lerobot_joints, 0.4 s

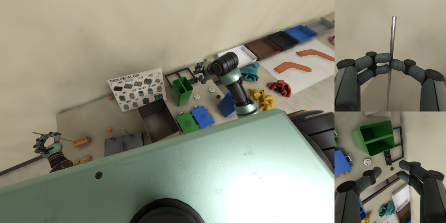R joints 2 33 124 27 -87 18, 520 -330 411, 57 -1 -82, 82 0 57, 32, tips 0 -25 146, 12 24 147, -12 24 146. L joints -25 38 76 70 39 70, 436 610 291, 89 45 0, 45 -89 0, 0, tips 0 9 130, 12 -7 131, -12 -8 131. Torso joints 945. Base. Camera 110 -16 923, 40 -12 -91, -27 -96 0
{"right_j1.pos": 2.3, "right_j2.pos": 32.8, "right_j3.pos": 123.9, "right_j4.pos": 26.8, "right_j5.pos": -86.9, "right_j6.pos": 17.8, "right_grip.pos": 25, "right_thumb_x.pos": 0.0, "right_thumb_y.pos": -25.0, "right_thumb_z.pos": 145.8, "right_index_x.pos": 11.5, "right_index_y.pos": 23.7, "right_index_z.pos": 146.5, "right_middle_x.pos": -11.5, "right_middle_y.pos": 23.7, "right_middle_z.pos": 146.5, "left_j1.pos": -24.9, "left_j2.pos": 38.4, "left_j3.pos": 75.5, "left_j4.pos": 69.7, "left_j5.pos": 38.9, "left_j6.pos": 69.6, "left_grip.pos": 0, "left_thumb_x.pos": 0.0, "left_thumb_y.pos": 9.4, "left_thumb_z.pos": 129.5, "left_index_x.pos": 11.5, "left_index_y.pos": -7.3, "left_index_z.pos": 130.8, "left_middle_x.pos": -11.5, "left_middle_y.pos": -7.6, "left_middle_z.pos": 131.3, "t1.pos": 944.5, "forward.pos": 0.0, "left.pos": 0.0, "turn_left.pos": 0.0}

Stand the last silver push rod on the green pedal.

{"right_j1.pos": 2.2, "right_j2.pos": 32.8, "right_j3.pos": 123.9, "right_j4.pos": 26.9, "right_j5.pos": -86.9, "right_j6.pos": 17.9, "right_grip.pos": 25, "right_thumb_x.pos": 0.0, "right_thumb_y.pos": -25.9, "right_thumb_z.pos": 145.7, "right_index_x.pos": 11.5, "right_index_y.pos": 23.8, "right_index_z.pos": 146.5, "right_middle_x.pos": -11.5, "right_middle_y.pos": 23.8, "right_middle_z.pos": 146.4, "left_j1.pos": -33.2, "left_j2.pos": 41.7, "left_j3.pos": 87.3, "left_j4.pos": 75.0, "left_j5.pos": 39.8, "left_j6.pos": 64.5, "left_grip.pos": 0, "left_thumb_x.pos": 0.0, "left_thumb_y.pos": 5.4, "left_thumb_z.pos": 126.6, "left_index_x.pos": 11.5, "left_index_y.pos": -3.4, "left_index_z.pos": 128.8, "left_middle_x.pos": -11.5, "left_middle_y.pos": -5.7, "left_middle_z.pos": 130.7, "t1.pos": 944.5, "forward.pos": -0.1, "left.pos": 0.1, "turn_left.pos": 0.0}
